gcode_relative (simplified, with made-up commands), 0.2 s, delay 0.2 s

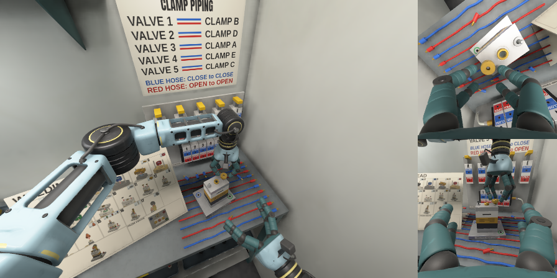R 357 -65 1011, 76 64 7, 64 -77 0, 112, tips 19 -66 131, 19 66 131, -19 66 131, -19 -66 131. L 516 12 1013, 0 0 -100, -1 100 0, 33, tips 18 24 131, 19 -25 131, -19 -24 131, -19 24 131. Base. Camera 138 13 1467, 77 12 -62, 16 -99 0

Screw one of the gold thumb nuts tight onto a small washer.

T2 G91 G1 X0.9 Y0.0 Z-2.8
